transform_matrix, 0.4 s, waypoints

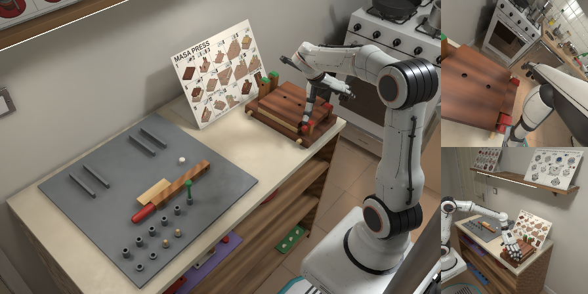R 503 -299 114, -6 11 -99, -11 -99 -10, 136, tips -4 -23 168, 38 198 142, 5 185 148, -18 186 143, -45 180 115. Base. Camera -72 761 1070, 51 -50 -71, -70 -72 1
matrix: 0.993 -0.107 -0.060 0.503 -0.100 -0.989 0.105 -0.299 -0.070 -0.098 -0.993 0.114; gripper: 0.136; thumb: -0.004 -0.023 0.168; index: 0.038 0.198 0.142; middle: 0.005 0.185 0.148; ring: -0.018 0.186 0.143; little: -0.045 0.180 0.115
base: 0.000 0.000 0.000

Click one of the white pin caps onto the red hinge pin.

matrix: 0.987 -0.150 -0.058 0.507 -0.140 -0.978 0.152 -0.291 -0.080 -0.142 -0.987 0.097; index: 0.038 0.204 0.138; middle: 0.006 0.186 0.148; little: -0.044 0.180 0.115
